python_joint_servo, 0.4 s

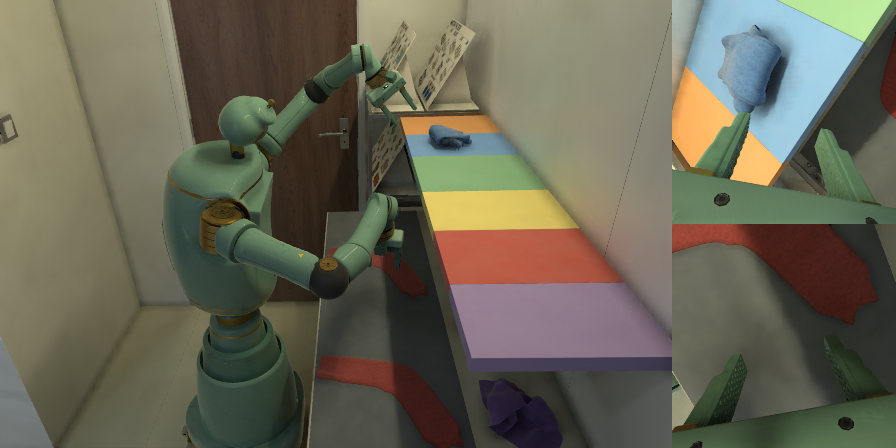R joints 89 35 -78 105 118 -103 24, 491 -99 965, 6 22 -97, 97 -23 1, 71. L joints 140 30 -88 82 131 -117 15, 565 167 1327, 60 2 -80, -77 -25 -58, 60. Torso joints 290. Base. Camera 401 -1295 1767, -3 87 -49, 100 2 -3
right.servo_j([1.562, 0.616, -1.353, 1.833, 2.056, -1.802, 0.420])
right.gripper.move(0.071)
left.servo_j([2.448, 0.522, -1.543, 1.424, 2.294, -2.034, 0.270])
left.gripper.move(0.060)
torso.move(0.290)
base.move(0.000, 0.000, 0.000)

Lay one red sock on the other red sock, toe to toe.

right.servo_j([1.577, 0.592, -1.395, 1.817, 1.990, -1.774, 0.600])
right.gripper.move(0.058)
left.servo_j([2.550, 0.504, -1.643, 1.373, 2.542, -2.107, 0.514])
